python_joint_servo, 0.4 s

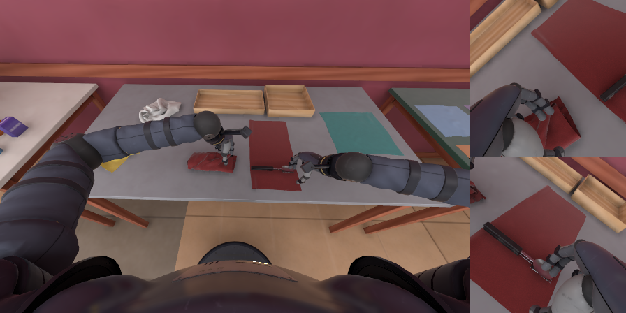R joints 77 75 -104 134 37 -51 74, 414 -231 69, -5 15 -99, 99 11 -4, 50, tips 15 14 125, 24 80 126, 6 78 125, -10 40 66, -22 39 60. L joints 70 30 -82 110 53 -80 70, 478 27 87, -25 -5 -97, -95 20 23, 46, tips 15 -16 124, 23 -78 125, 7 -77 125, -10 -40 66, -21 -39 59. Torso joints 684. Base. Head 0 54. Camera 123 0 585, 58 0 -81, 0 -100 0
right.servo_j([1.352, 1.316, -1.822, 2.342, 0.648, -0.882, 1.298])
right.gripper.move(0.050)
right.move_thumb(0.015, 0.014, 0.125)
right.move_index(0.024, 0.080, 0.126)
right.move_middle(0.006, 0.078, 0.125)
right.move_ring(-0.010, 0.040, 0.066)
right.move_little(-0.022, 0.039, 0.060)
left.servo_j([1.216, 0.521, -1.430, 1.923, 0.920, -1.401, 1.230])
left.gripper.move(0.046)
left.move_thumb(0.015, -0.016, 0.124)
left.move_index(0.023, -0.078, 0.125)
left.move_middle(0.007, -0.077, 0.125)
left.move_ring(-0.010, -0.040, 0.066)
left.move_little(-0.021, -0.039, 0.059)
torso.move(0.684)
base.move(0.000, 0.000, 0.000)
head.move(-0.001, 0.950)

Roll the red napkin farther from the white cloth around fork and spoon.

right.servo_j([1.307, 1.363, -1.842, 2.347, 0.596, -0.808, 1.291])
right.gripper.move(0.043)
right.move_thumb(0.015, 0.019, 0.124)
right.move_index(0.024, 0.075, 0.125)
right.move_middle(0.006, 0.074, 0.125)
right.move_ring(-0.010, 0.040, 0.065)
right.move_little(-0.021, 0.039, 0.059)
left.servo_j([1.133, 0.407, -1.480, 2.046, 0.645, -1.424, 1.462])
left.gripper.move(0.043)
left.move_thumb(0.015, -0.018, 0.124)
left.move_index(0.024, -0.076, 0.126)
left.move_ring(-0.010, -0.040, 0.067)
left.move_little(-0.021, -0.039, 0.060)
